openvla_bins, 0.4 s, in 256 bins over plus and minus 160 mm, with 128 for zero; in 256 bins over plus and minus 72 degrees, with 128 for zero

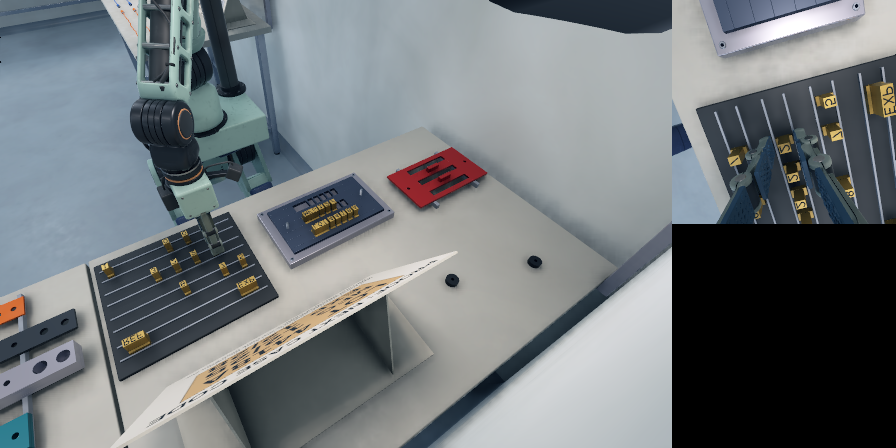R -258 33 726, -1 65 76, 54 64 -55, 28. Base. Camera 618, 1 -65 -76

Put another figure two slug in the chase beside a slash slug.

128 132 132 128 128 128 51 128 128 128
